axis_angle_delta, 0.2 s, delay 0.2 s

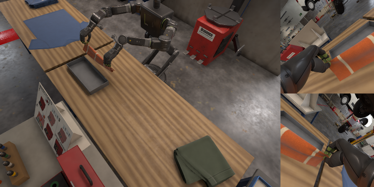R 686 -157 195, 18 -4 -98, 98 6 18, 5, tips 16 39 123, 21 59 125, 4 58 125, -12 54 122, -28 56 109. L 678 173 196, 18 -1 -98, -98 1 -18, 1, tips 16 -43 122, 21 -59 125, 4 -58 124, -12 -53 122, -28 -56 109. Base. Camera 1128 1012 1095, -42 -42 -81, -76 65 6

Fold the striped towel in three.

right position: 0.9 0.0 -0.7; rotation: -0.04 1.00 0.03 0.6; gripper: 0.0; thumb: 0.1 1.1 -0.4; index: 0.0 -0.8 -0.3; middle: 0.0 -0.2 -0.1; ring: 0.0 0.0 0.0; little: 0.0 0.0 0.0
left position: 0.9 0.0 -0.7; rotation: 0.01 1.00 0.03 0.6; gripper: 0.0; thumb: 0.0 -0.8 -0.3; index: -0.1 0.7 -0.2; middle: 0.0 0.1 -0.1; ring: 0.0 0.0 0.0; little: 0.0 0.0 0.0
base: 6.9 0.0 0.0
